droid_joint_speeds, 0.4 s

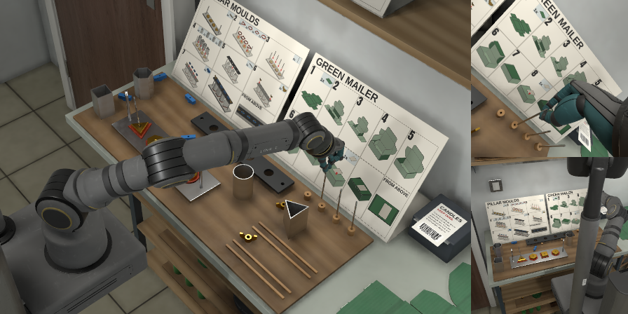R joints 54 53 48 65 -28 41 -15, 615 -230 165, 0 0 -100, 100 -1 0, 0, tips 12 32 104, 14 46 106, 6 37 61. Torso joints 578. Base. Camera -308 -939 1349, 47 53 -71, 75 -66 1

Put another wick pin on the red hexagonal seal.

[0.01, -0.13, -0.01, 0.22, 0.00, -0.10, 0.12, 1.00, 0.000, 0.000, 0.000, 0.000, 0.000, 0.000, 0.000, 0.000, 0.000, 0.000, 0.000, 0.000, 0.000]
